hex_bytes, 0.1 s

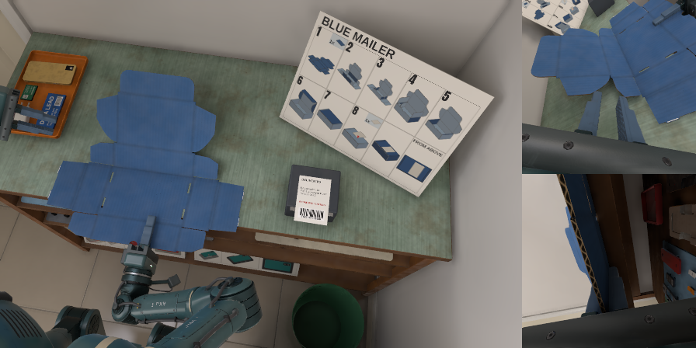R -258 982 301, 14 0 99, 0 100 0, 3. L -490 850 496, 85 52 -1, -41 66 -64, 22. Base. Camera 984, 1 92 40, 100 -1 0

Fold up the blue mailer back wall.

800800800800800800FFF7AD7DC82F86E80C743D6B800800800
